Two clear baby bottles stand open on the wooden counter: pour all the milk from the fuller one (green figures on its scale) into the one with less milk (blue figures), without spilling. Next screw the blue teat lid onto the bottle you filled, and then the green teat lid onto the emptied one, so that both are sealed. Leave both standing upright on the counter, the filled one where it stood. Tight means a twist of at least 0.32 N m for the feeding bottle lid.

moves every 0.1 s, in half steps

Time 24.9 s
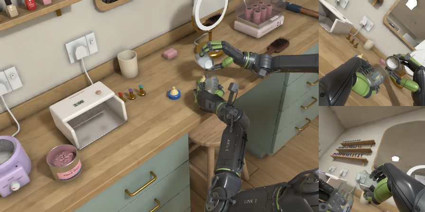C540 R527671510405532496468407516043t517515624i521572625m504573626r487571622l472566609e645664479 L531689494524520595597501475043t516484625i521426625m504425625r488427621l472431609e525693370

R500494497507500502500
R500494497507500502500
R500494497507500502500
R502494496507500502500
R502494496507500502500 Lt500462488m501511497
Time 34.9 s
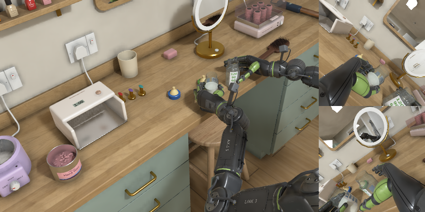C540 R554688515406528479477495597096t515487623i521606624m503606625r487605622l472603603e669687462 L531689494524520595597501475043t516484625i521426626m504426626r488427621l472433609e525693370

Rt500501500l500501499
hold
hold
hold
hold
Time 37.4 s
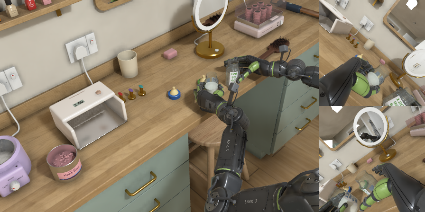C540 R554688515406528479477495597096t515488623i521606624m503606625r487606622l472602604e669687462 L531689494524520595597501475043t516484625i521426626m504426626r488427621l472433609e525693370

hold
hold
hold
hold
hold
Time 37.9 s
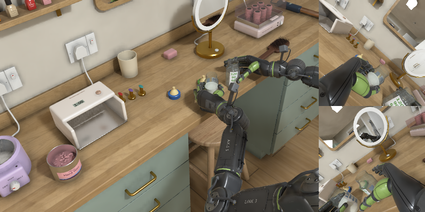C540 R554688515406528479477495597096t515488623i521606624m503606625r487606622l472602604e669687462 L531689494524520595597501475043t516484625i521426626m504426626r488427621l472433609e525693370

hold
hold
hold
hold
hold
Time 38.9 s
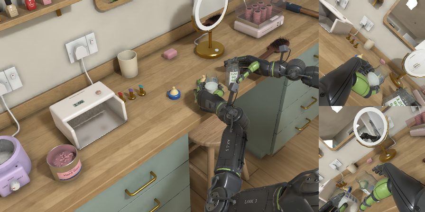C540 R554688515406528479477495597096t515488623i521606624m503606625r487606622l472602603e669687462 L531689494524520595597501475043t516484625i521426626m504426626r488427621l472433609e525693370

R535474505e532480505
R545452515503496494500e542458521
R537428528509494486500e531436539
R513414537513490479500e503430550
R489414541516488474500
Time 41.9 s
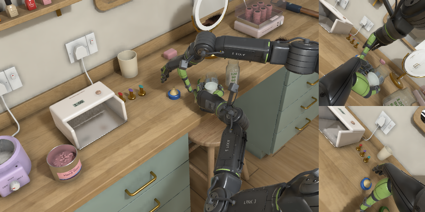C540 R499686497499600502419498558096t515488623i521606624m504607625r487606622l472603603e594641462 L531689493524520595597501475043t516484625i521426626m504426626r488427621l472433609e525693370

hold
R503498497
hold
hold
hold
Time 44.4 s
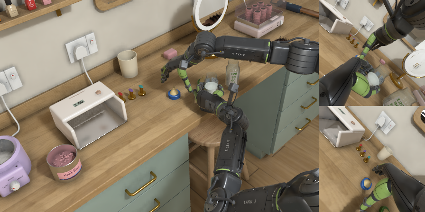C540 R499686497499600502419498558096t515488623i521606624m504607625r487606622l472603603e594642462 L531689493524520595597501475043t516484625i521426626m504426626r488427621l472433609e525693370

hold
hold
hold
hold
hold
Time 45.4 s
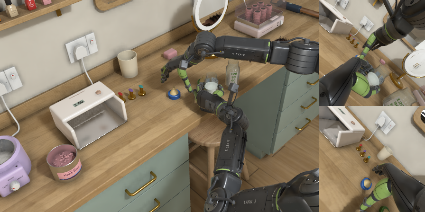C540 R499686497499600502419498558096t515488623i521606624m504607625r487606622l472603603e594642462 L531689493524520595597501475043t516484625i521426626m504426626r488427621l472433609e525693370

hold
hold
hold
hold
hold
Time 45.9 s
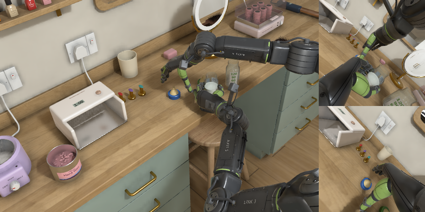C540 R499686497499600502419498558096t515488623i521606624m504607625r487606622l472603603e594642462 L531689493524520595597501475043t516484625i521426626m504426626r488427621l472433609e525693370

hold
hold
hold
hold
hold
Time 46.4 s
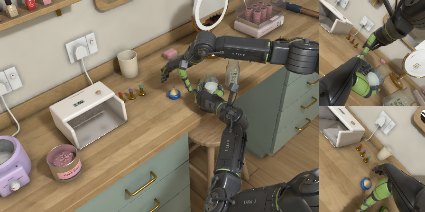C540 R499686497499600502419498558096t515488623i521606624m504607625r487606622l472603603e594642462 L531689493524520595597501475043t516484625i521426626m504426626r488427621l472433609e525693370

hold
hold
hold
hold
hold
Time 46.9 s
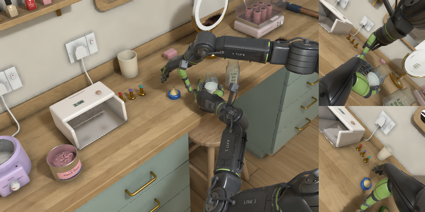C540 R499686497499600502419498558096t515488623i521606624m504607625r487606622l472603603e594642462 L531689493524520595597501475043t516484625i521426626m504426626r488427621l472433609e525693370

hold
hold
hold
hold
hold
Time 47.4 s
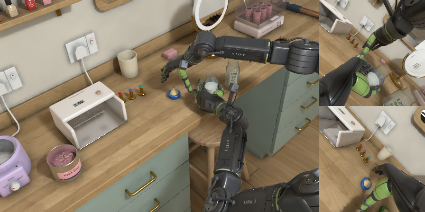C540 R499686497499600502419498558096t515488623i521606624m504607625r487606622l472603603e594642462 L531689493524520595597501475043t516484625i521426626m504426626r488427621l472433609e525693370

hold
hold
hold
hold
hold
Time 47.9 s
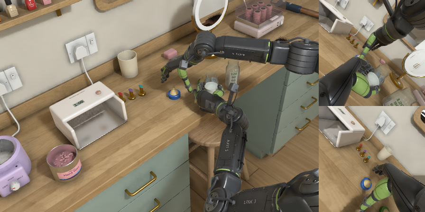C540 R499686497499600502419498558096t515488623i521606624m504607625r487606622l472603603e594642462 L531689493524520595597501475043t516484625i521426626m504426626r488427621l472433609e525693370

hold
hold
R501516499
R501534501499500499500
R501544501e483506485
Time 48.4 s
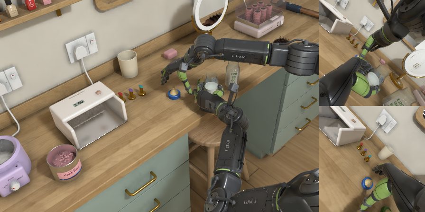C540 R499690497499600501418499558096t515488623i521606624m504607625r487606622l472603603e593643461 L531689493524520595597501475043t516484625i521426626m504426626r488427621l472433609e525693370

R501542501499500499500e486502485
R501536501
R503528500499500499500
R504514499
hold
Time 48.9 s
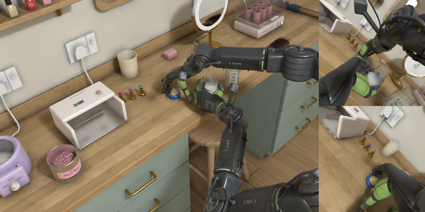C540 R498699497501600500418501558096t515488623i521606624m504607625r487606622l472603603e591645457 L531689493524520595597501475043t516484625i521426626m504426626r488427621l472433609e525693370

hold
hold
hold
hold
R504498499
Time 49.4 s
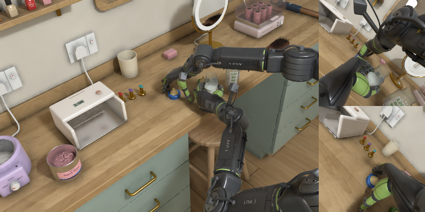C540 R499699497501600500418501558096t515488623i521606624m504607625r487606622l472603603e591645458 L531689493524520595597501475043t516484625i521426626m504426626r488427621l472433609e525693370

hold
R504498499
hold
hold
Rt500506501i500495501m500496500r500496500l500497502
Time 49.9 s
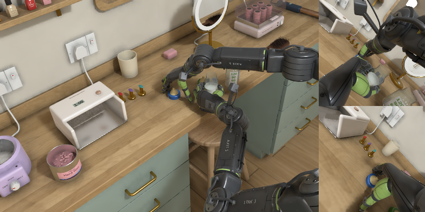C540 R499699498501600500418501558096t515488623i521606624m504607625r487606622l472603603e591645458 L531689493524520595597501475043t516484625i521426626m504426626r488427621l472433609e525693370

Rt500508501i500490501m500494500r500495500l500496502
Rt500507501m500494500r500495500l500496502
Ri500494500m500494500r500495500l500495502
Ri500493500m500494500r500495500l500495502
Ri500493500m500494500r500495500l500494502
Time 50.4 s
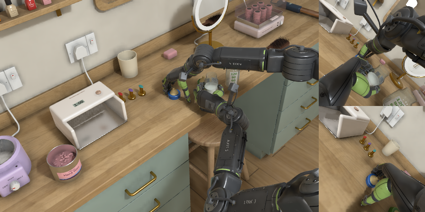C540 R499699498501600500418501558083t516498625i521593625m504597625r487598622l473592608e591645458 L531689493524520595597501475043t516484625i521426626m504426626r488427621l472433609e525693370

Rt499502499i500493500m500494500r500495500l500494501
Rt499505500i500493500m500495500r500495500l499497500
Rt500506500i500494500m500495500r500495500l499500499
Rt500506500i500494500m500495500r500495500l499502498
Rt500505500i500494500m500495500r500495500l499503498
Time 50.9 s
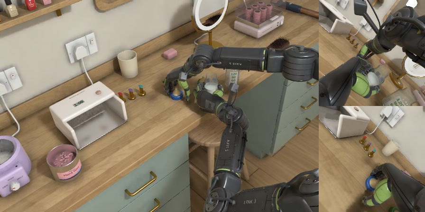C540 R499699498501600500418501558067t515503624i521582625m504588625r487590622l473584611e591645458 L531689493524520595597501475043t516484625i521426626m504426626r488427621l472433609e525693370

Rt500505500i500495500m500495500r500495500
Rt500505500i500495500m500495500r500495500l500497500
Rt500505500i500495500m500495500r500495500l500495500
Rt500505500m500495500r500495500l500495500
Rt500505500i500496500m500495500r500495500l500496500
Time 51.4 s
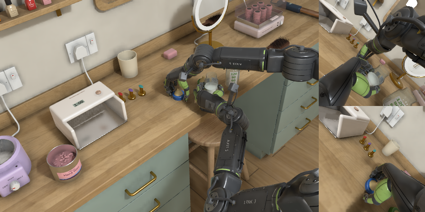C540 R499699498501600500418501558052t515511624i521574625m504580625r487582622l473580609e591645458 L531689493524520595597501475043t516484625i521426626m504426626r488427621l472433609e525693370

Rt500505500i500496500m500495500r500495500l500495500
Rt500505500i500496500m500495500r500495500l500495500
Rt500505500i500496500m500495500r500495500l500495500
Rt500505500i500496500m500495500r500495500l500495500
Rt500499500i500496500m500501500r500495500l500495500
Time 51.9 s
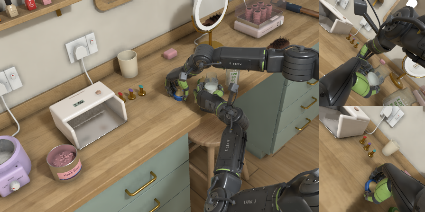C540 R499699498501600500418501558040t515516624i521568625m504574625r487574622l472572609e591645458 L531689493524520595597501475043t516484625i521426626m504426626r488427621l472433609e525693370

Rt500504500i500499500m500499500r500493500l500496500
Rt501519496i500493498m500495498
Rt503533491i500487496m501491498
Rt503537488i500483494m501490497r501494498
Rt501535489m501489497r501493498
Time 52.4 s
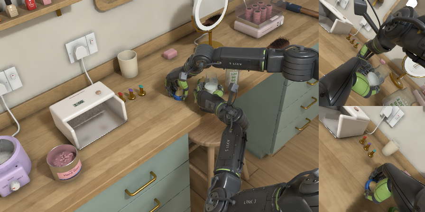C540 R499699498501600500418501558035t517520624i521567625m504574625r487569622l472569609e591645458 L531689493524520595597501475043t516484625i521426626m504426626r488427621l472433609e525693370

Rt500535488i499481493m500486496l500498500
Ri499481494
Rm500487496l500498500
hold
hold
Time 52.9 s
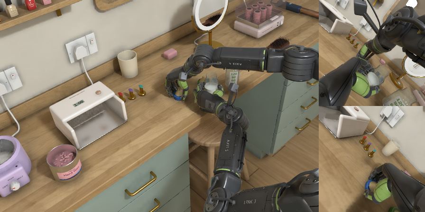C540 R499699498501600500418501558035t517520624i522565625m504573625r487569622l472566609e591645458 L531689493524520595597501475043t516484625i521426626m504426626r488427621l472433609e525693370

R507476496
R509452495500498500500
R512426492500496500500e519456526
R514410489500496500500e522452526
R523400489500494500500e529452531
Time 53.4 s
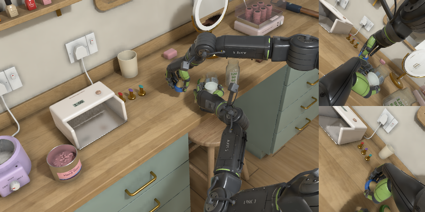C540 R501686496501600500417500556034t517520624i522565625m503573625r487569622l472566609e596637464 L531689493524520595597501475043t516484625i521426626m504426626r488427621l472433609e525693370

R531398490500490500500t499536488i498483494
R554414496500486500500
R576432505500482500500
R593462514499480499500
R593484517497480500500
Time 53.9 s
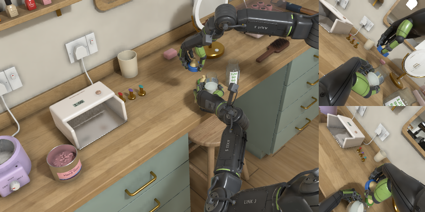C540 R516666497500600501411500545035t517520624i521566625m503573625r487569622l472566609e614629476 L531689493524520595597501475043t516484625i521426626m504426626r488427621l472433609e525693370

R577496515499484499500
R558498509499488499500t498536488r501493498
R530500502
R510500499
hold
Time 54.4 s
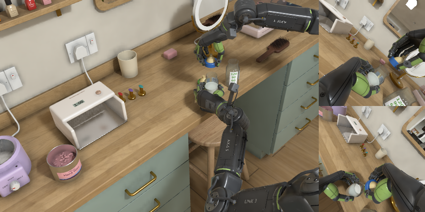C540 R529666499501600500407501537035t516520624i521565625m503573625r487569622l472566609e626631482 L531689493524520595597501475043t516484625i521426626m504426626r488427621l472433609e525693370

hold
hold
hold
hold
R499498499
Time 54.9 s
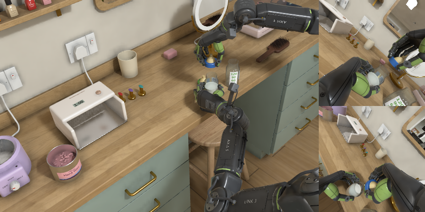C540 R529666499501600500407501537035t516520624i521565625m503573625r487569622l472566609e626631482 L531689494524520595597501475043t516484625i521426626m504426626r488427621l472433609e525693370

hold
hold
R500498497
hold
R502498493501500501500
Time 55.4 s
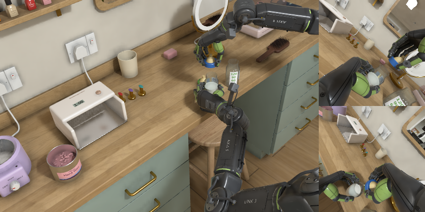C540 R529666499501600500407501537035t516520624i521565625m503573625r487569622l472566609e626631481 L531689493524520595597501475043t516484625i521426626m504426626r488427621l472433609e525693370

R506504472503498506500
R511510454504498510500
R513516455504500513500
R509518469505500514500
R508518485505500517500
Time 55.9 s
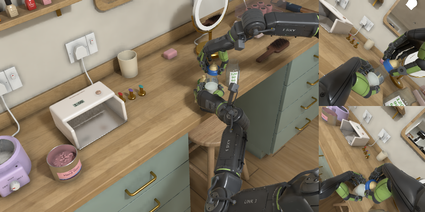C540 R530669491492600504407491536035t516520624i521565625m503573625r487569622l472566609e634634484 L531689493524520595597501475043t516484625i521426626m504426626r488427621l472433609e525693370

R504514493507500519500
R504510496505500514500
R500508497
R494504500t498536488m502487497
R490500501
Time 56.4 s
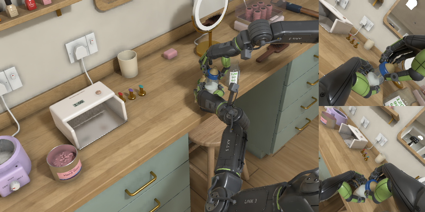C540 R530673491482598507408481535035t515520624i521565625m504573625r487569622l472566609e638638484 L531689494524520595597501475043t516484625i521426626m504426626r488427621l472433609e525693370

R489498502
R487498501500500497500
R490500501496500487500
R490500501491500476500 Lt502459486i499526493m500515496l500501500
R492502500488500470500
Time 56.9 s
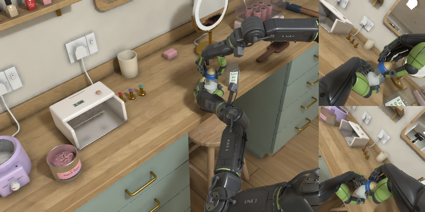C540 R528673492491600503407491536035t514519624i521565625m505573626r487570622l472566609e632636483 L531689494524520595597501475043t517484625i521426626m504426626r488427621l472433609e525693370

R496502498490500471500
R500504497492500483500
R504504496497500494500
R506506497t501536488r502492497
R503506497
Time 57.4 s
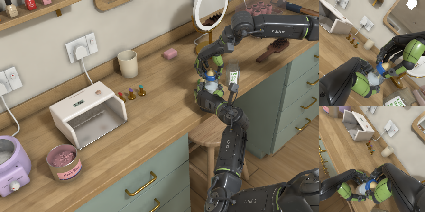C540 R528675492505600498407505536034t514520624i521565625m505573626r487570622l472566609e626634481 L531689493524520595597501475043t517484625i521426626m504426626r488428621l472433609e525693370

R500506497
Rt502536488m500488496r501493498
hold
hold
R500504500500514500500
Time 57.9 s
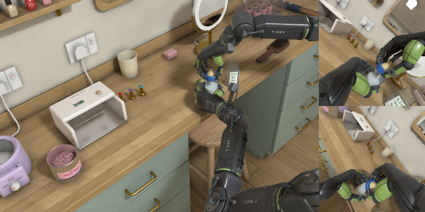C540 R528675492504600498407505536034t514520624i521564625m505573625r488570621l472566609e625634481 L531689493524520595597501475043t517484625i521426626m504426626r488428621l472433609e525693370

R500504500500530500500
R497506500501546499500
R496506501501560499500
R497506503501572499500t503536488i499485495r501494498
R497506506503580500500
